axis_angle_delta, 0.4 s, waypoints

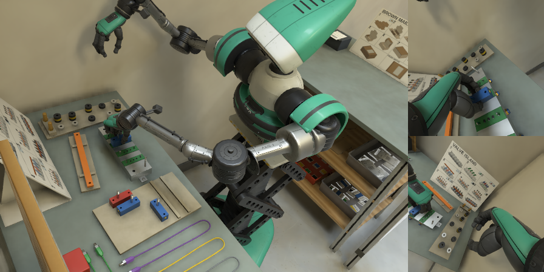R 447 -429 1123, 1 1 -100, 99 10 1, 30, tips 15 24 124, 24 69 125, 6 69 125, -10 40 66, -21 39 59. L 487 -208 907, 0 -1 -100, -13 99 -1, 21, tips 15 -29 124, 24 -64 125, 7 -65 125, -10 -43 56, -22 -42 51. Base. Camera 800 638 1801, -46 -57 -68, -85 50 16

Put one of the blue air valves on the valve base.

right position: 0.0 0.0 0.0; gripper: 3.0; thumb: 0.0 0.0 0.0; index: 0.0 0.0 -0.1; middle: 0.0 0.0 0.0; ring: 0.0 0.0 0.0; little: 0.0 0.0 0.0
left position: 0.0 0.1 0.0; gripper: 2.9; thumb: 0.0 0.4 0.0; index: 0.0 -0.3 0.0; middle: 0.0 -0.3 0.0; ring: 0.0 0.1 0.0; little: 0.0 0.0 0.0
base: 0.0 0.0 0.0
